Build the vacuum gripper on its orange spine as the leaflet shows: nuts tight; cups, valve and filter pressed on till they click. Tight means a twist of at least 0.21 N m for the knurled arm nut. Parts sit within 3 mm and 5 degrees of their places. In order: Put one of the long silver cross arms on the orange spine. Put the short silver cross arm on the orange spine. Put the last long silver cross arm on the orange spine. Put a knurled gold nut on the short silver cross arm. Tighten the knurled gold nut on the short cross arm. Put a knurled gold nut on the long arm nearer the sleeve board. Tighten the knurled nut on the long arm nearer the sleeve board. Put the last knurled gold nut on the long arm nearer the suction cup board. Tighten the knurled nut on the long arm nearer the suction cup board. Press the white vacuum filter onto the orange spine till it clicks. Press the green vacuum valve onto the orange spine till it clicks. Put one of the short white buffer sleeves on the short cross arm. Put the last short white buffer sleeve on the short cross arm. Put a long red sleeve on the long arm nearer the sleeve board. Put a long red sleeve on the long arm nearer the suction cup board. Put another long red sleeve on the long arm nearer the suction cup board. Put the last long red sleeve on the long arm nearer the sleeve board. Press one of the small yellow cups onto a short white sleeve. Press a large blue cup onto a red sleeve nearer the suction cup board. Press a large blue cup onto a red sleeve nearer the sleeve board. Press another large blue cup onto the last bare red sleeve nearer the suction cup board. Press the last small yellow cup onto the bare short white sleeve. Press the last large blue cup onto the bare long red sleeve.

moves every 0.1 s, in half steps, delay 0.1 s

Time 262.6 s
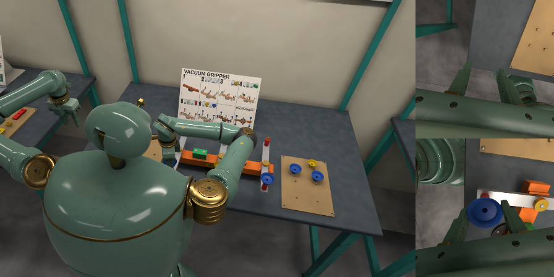C546 R467718420500600500483500599055e539673415 L363696454500600501598500480045e316653400

R498504500
R498498500
R498496500
hold
hold
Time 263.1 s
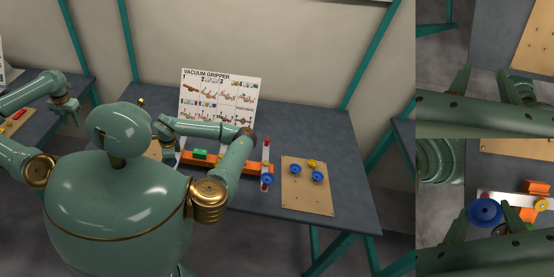C546 R467718420500600500483500599055e539673415 L363696455500600501598500480045e316654400

R498496500500500500515
hold
hold
hold
hold
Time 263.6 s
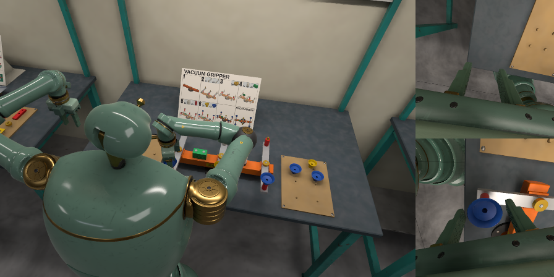C546 R467717420500600500483500599070e539673415 L362696455500600501598500480045e316654400

hold
R509472498
R523448500500504500500
R554446499500510500500
R582460501500514500500
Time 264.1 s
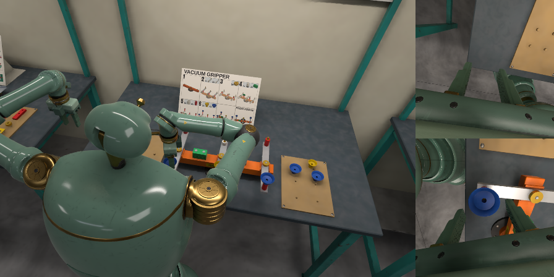C546 R471710420500600500485500599070e541669415 L362696455500600501598500480045e316654400

R601474501500516500500
R609486501500518500500
R609492501498518500500
R609492501498520500500
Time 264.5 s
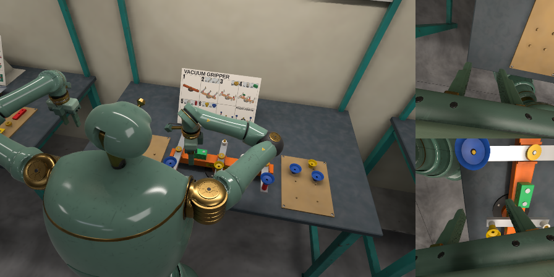C546 R493705420499600500498500600070e559665402 L363696455500600501598500480045e316654400

R605496502500518498500
R599500501500516498500
R574510501500512498500
R543518501500508498500
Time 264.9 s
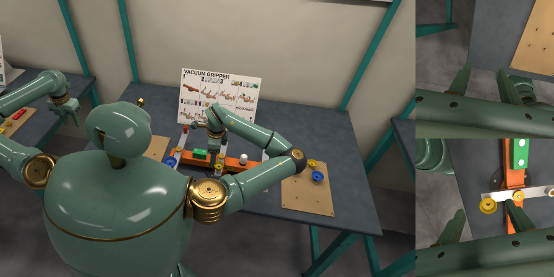C546 R514705421499600500511500599070e573664384 L363696455500600501598500480045e316654400

R518514501
R506506500
hold
hold
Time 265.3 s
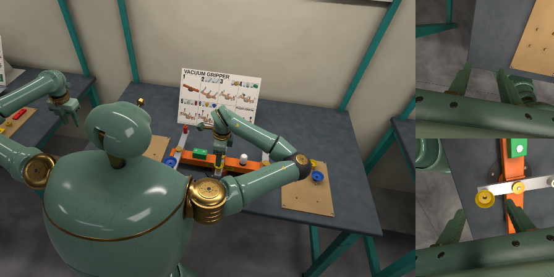C546 R518707421500600500513500599070e576665379 L362696455500600501598500480045e316654400

B500499500
B504491500
B511479499
B516467499
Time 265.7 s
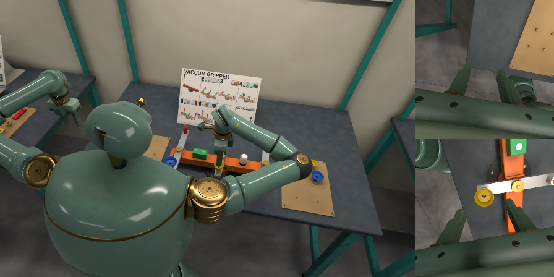C546 R520707421500600501513499599070e578665379 L364696455501600501598499480045e318654400

B518462499
B518463499
B513473499
R492496498 B507487500
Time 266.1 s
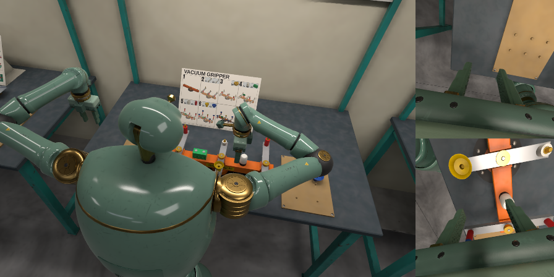C546 R538708426500600500513500599070e594665383 L383696460500600501598500480045e334654405

hold
hold
hold
hold
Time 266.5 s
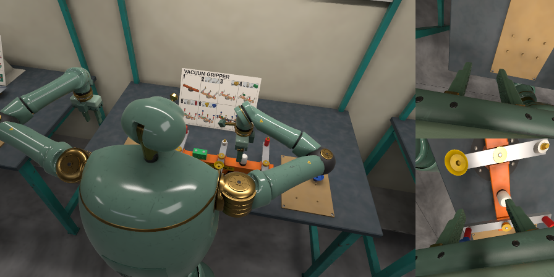C546 R539707427500600500513500599070e597665385 L383696461500600501598500480045e337654406

hold
hold
R525508500500504500500
R556518500500510500500
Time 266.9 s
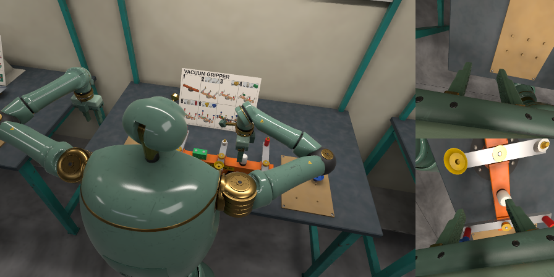C546 R540708427500600500513500599070e597665384 L384696461500600501598500480045e337654406

R581524500500514500500
R591528501500516500500
R597532500500516500500
R597532500500516498500
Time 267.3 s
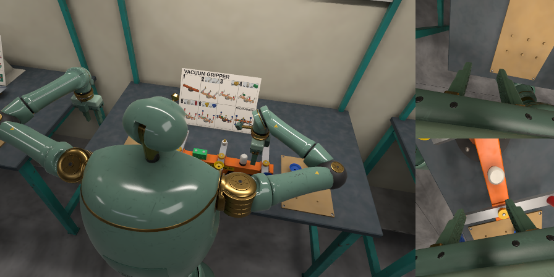C546 R557713427499600500524500597070e602666372 L384696461500600501598500480045e337654406

R597530500500518498500
R597530500500518500500
R598532503500516500500
R598532503500516498500
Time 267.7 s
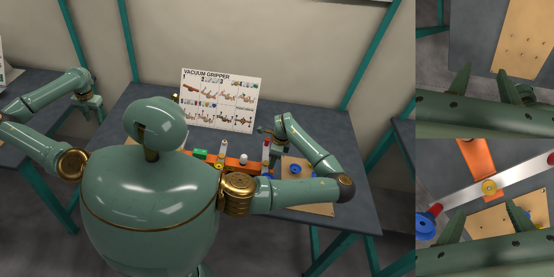C546 R578720427499600500536500593070e604666360 L384696461500600501598500480045e337654406

R597532500500518498500
R597530502500518498500
R598530503500518498500
R597532502500516498500
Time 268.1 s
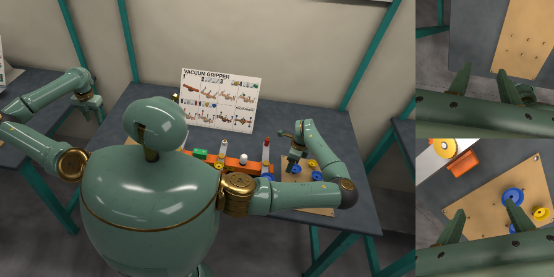C546 R600727428500600500548501588070e605667356 L384696461500600501598500480045e337654406

R597532502500516498500
R595530502500516498500
R590528503502516499500
R584528503502516500500
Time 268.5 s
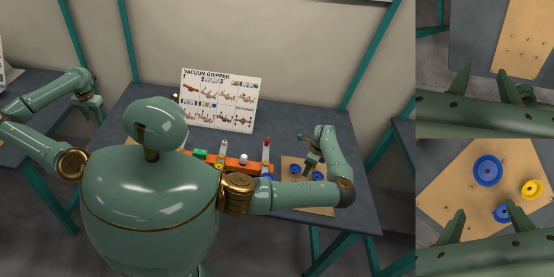C546 R621734428500600500558501581070e604669357 L384696461500600501598500480045e337654406

R564520502500512498500
R543514503500508498500
R520506503
hold
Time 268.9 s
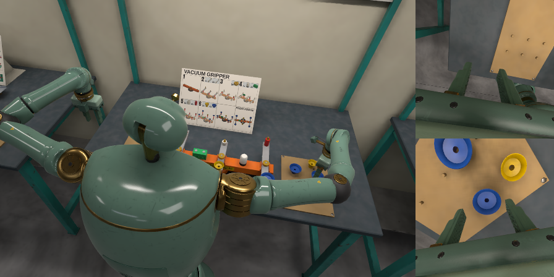C546 R633739428499600500565500576070e603671363 L384696461500600501598500480045e337654406

hold
hold
R500524502e499502510
R501548502
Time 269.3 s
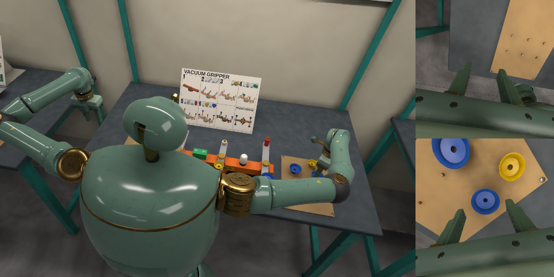C546 R633739428500600500565500576070e603672363 L384696461500600501598500480045e337654406

R501546502
R500534500
R498516500
R498504500
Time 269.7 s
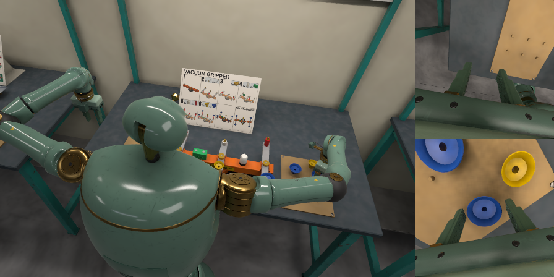C546 R634748429500600500565500576070e603674366 L384696461500600501598500480045e337654406

hold
hold
R500498498500500500474
hold
hold
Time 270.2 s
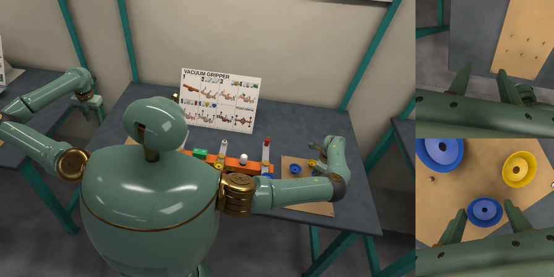C546 R634748429500600500565500576055e603674366 L384696461500600501598500480045e337654406

hold
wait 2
R495472503
R488446507
R471428517
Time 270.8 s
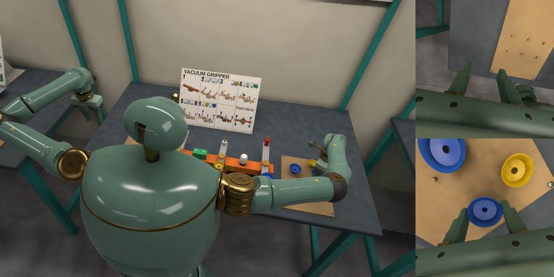C546 R633744429500600500565500576054e603673365 L384696461500600501598500480045e337654406

R456424528
R441430536
R431440542
R426450545
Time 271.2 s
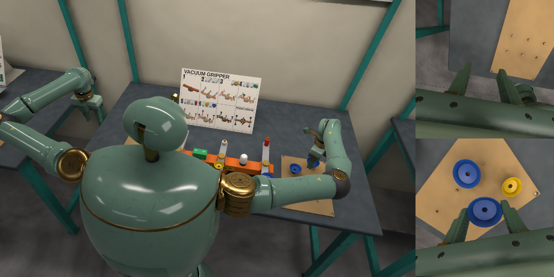C546 R622729436500600500565499576054e603669365 L384696461500600501598500480045e337654406

R424456546
R419460549
R422464548
R419466549
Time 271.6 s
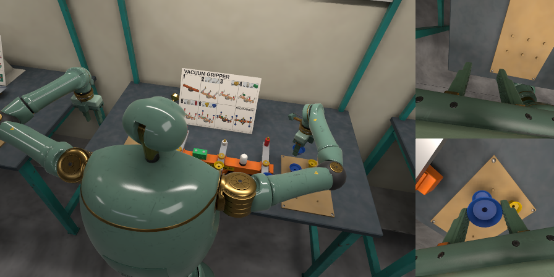C546 R606720446500600500565500576054e602667372 L384696461500600501598500480045e337654406

R419466549
R419466549
R419468549
R424474546
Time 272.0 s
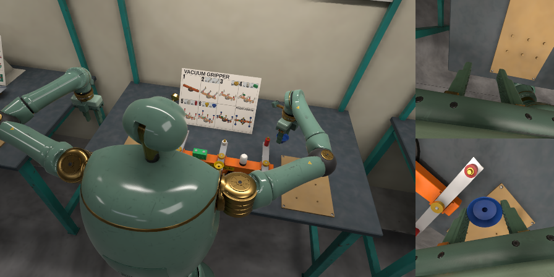C546 R588713457500600500565500576054e598666384 L384696461500600501598500480045e337654406

R429480544
R446490532
R466500520
R485504509
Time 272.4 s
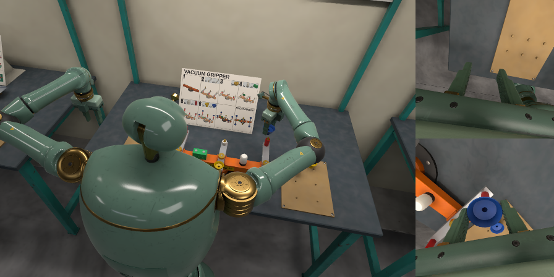C546 R574710466500600500565500576054e591664396 L384696461500600501598500480045e337654406

R496502501
hold
hold
R508502492
R516508486
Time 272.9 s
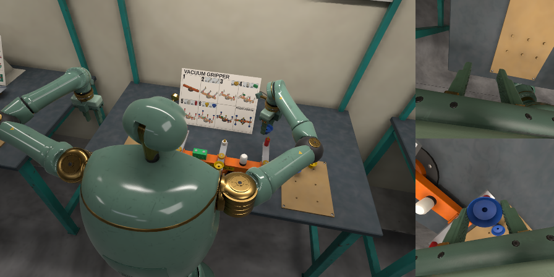C546 R573710466500600500565500576054e590665396 L384696461500600501598500480045e337654406

R518510486500500502500
R513510489
R506514493
R501518496
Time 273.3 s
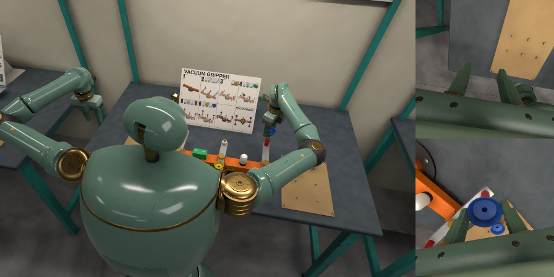C546 R577712464499600500565500576054e592666393 L384696461500600501598500480045e337654406

R500516498
R500512500
R500512500
R498512500
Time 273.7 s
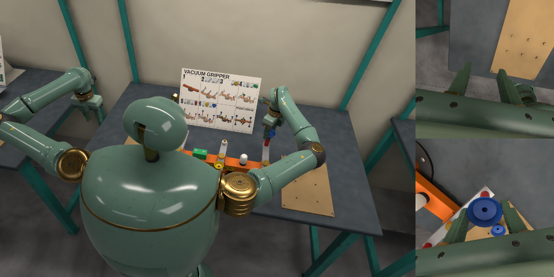C546 R577716463499600500565501576054e593667393 L384696461500600501598500480045e337654406

R498512500
R500510500
R500510500
hold
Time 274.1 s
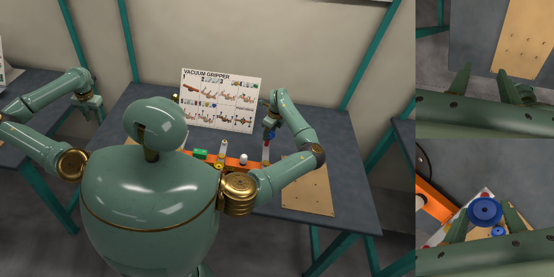C546 R577718463500600500565500576054e593668393 L384696461500600501598500480045e337654406

hold
R500502500
R498496500
R498494500
hold
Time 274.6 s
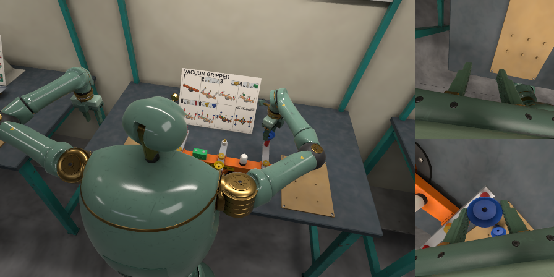C546 R577718463500600500565500576054e593668392 L384696461500600501598500480045e337654406

hold
R498494500500500500516
hold
hold
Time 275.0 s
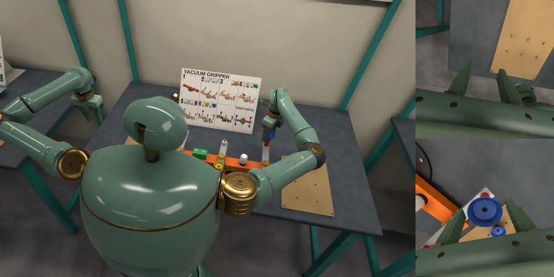C546 R577717463500600500565500576070e593668392 L384696461500600501598500480045e337654406

hold
hold
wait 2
R509476498
R520456493
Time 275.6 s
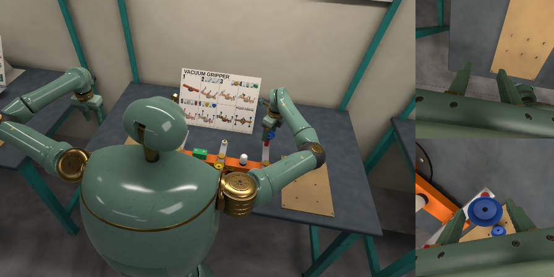C546 R577717463500600500565500576070e593668393 L384696461500600501598500480045e337654406

R545464485
R570486479500500500486
R589508473
R598522472
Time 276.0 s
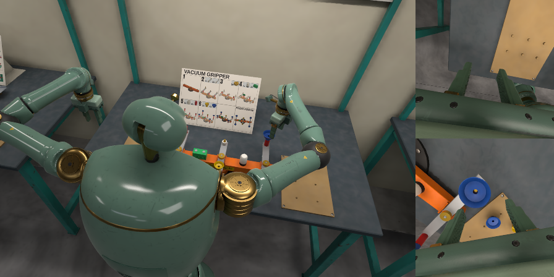C546 R586710461500600500565500576057e595664389 L384696461500600501598500480045e337654406

R596528471
R596528471
R598528472
R596528473
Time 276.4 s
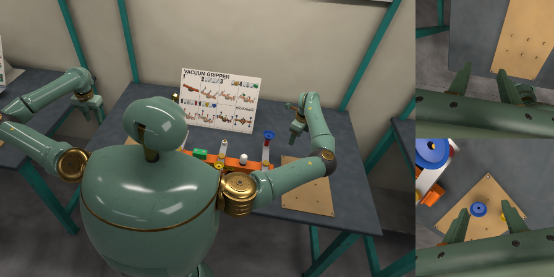C546 R607716455499600500565500576056e598666383 L384696461500600501598500480045e337654406

R591536474
R585546474
R565564482499500498500
R542576488
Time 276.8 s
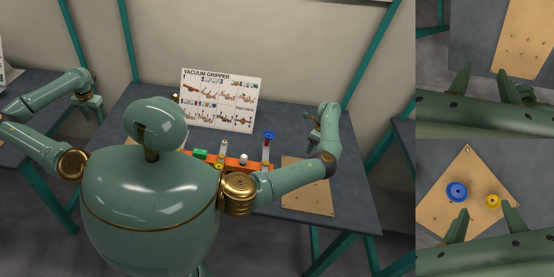C546 R627724449499600500565501576056e598668383 L384696461500600501598500480045e337654406

R519566497
R506546500
R500522500
hold
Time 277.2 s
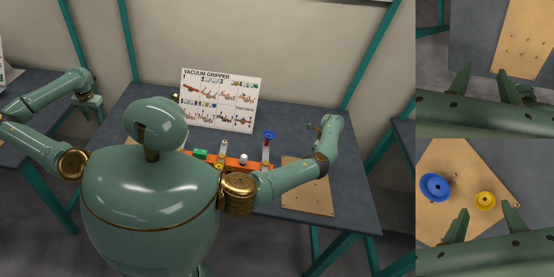C546 R633738447500600499565501576056e595674386 L384696461500600501598500480045e337654406

hold
R500526500
R500548500
R500548502
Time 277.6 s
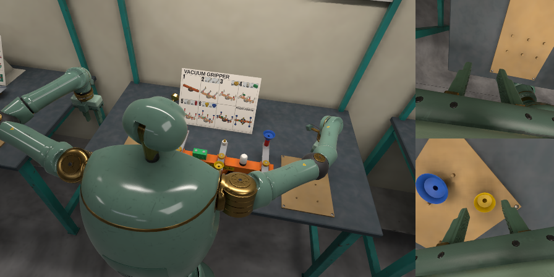C546 R633741447500600499565500576056e595675387 L384696461500600501598500480045e337654406

R500532500
R498514500
R500504498
hold
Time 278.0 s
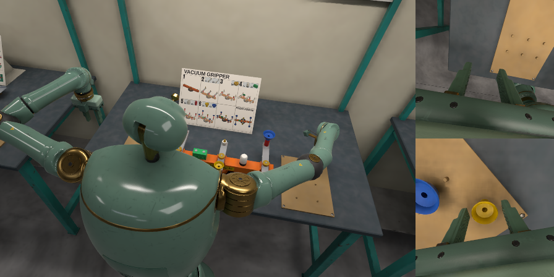C546 R633748448500600499565501576056e593679389 L384696461500600501598500480045e337654406

hold
R500498500502500500474
hold
hold
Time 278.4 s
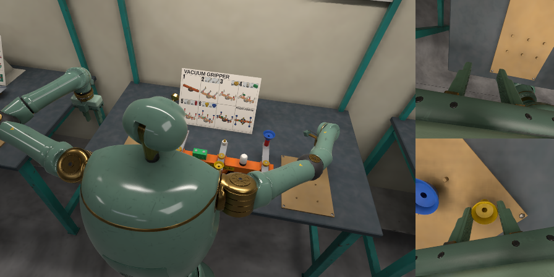C546 R633748447500600500565500576040e593679389 L384696461500600501598500480045e337654406

R498500500
hold
hold
hold
R500470500
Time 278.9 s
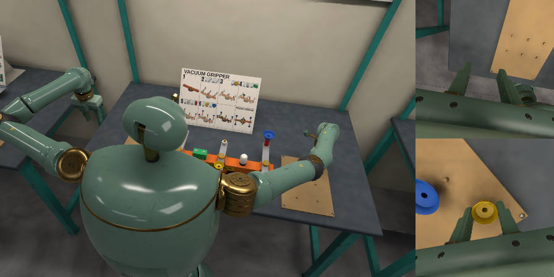C546 R633748448500600500565500576040e593679388 L384696461500600501598500480045e337654406

R498438500
R488416499500498500500
R477406500
R464404505
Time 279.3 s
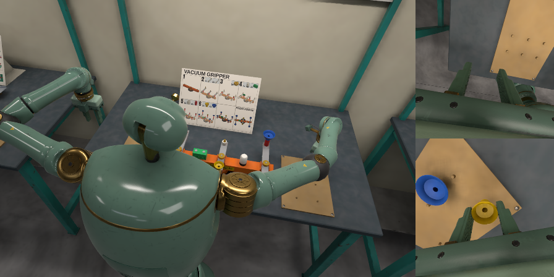C546 R632737448500600501564499577040e596674385 L384696461500600501598500480045e337654406

R449410507498498501500
R433422510498496501500
R419434510500496500500
R410450512500496500500
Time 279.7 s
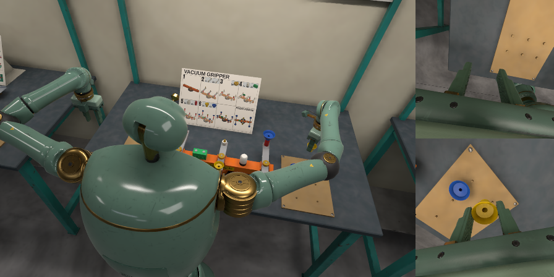C546 R622718449501600500563500578040e599666380 L384696461500600501598500480045e337654406

R403462514500496502500
R398470517500494502500
R395476516500494502500
R395478514
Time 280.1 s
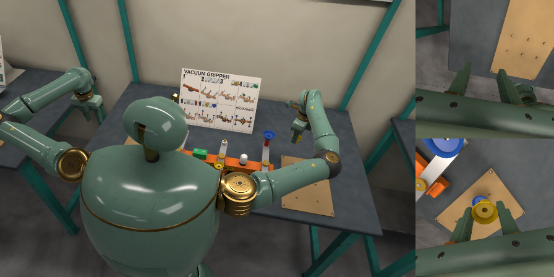C546 R601709452501600501561499580040e599663380 L384696461500600501598500480045e337654406

R397478515500496502500
R397478517500494502500e482488537
R397480515500494502500
R397478515
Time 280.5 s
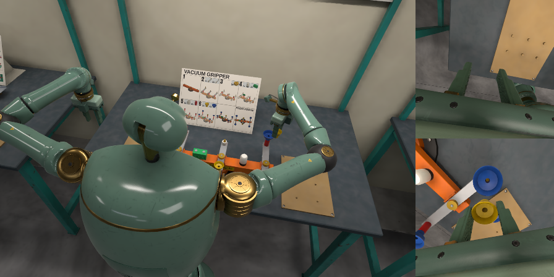C546 R579704456501600500558499582040e596661386 L384696461500600501598500480045e337654406

R397478515500496502500
R397478515500494502500
R399480515500494500500
R399484515500496500500
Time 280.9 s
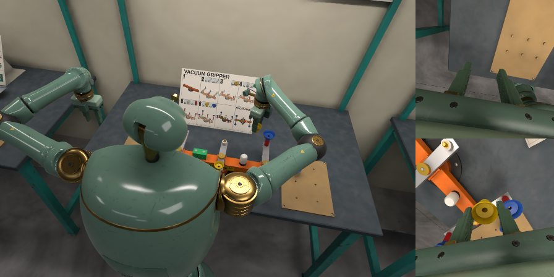C546 R554699460500600500554500584040e588659399 L384696461500600501598500480045e337654406

R397494515500496500500
R399512513500494502500
R406532513
R431556511501498502500
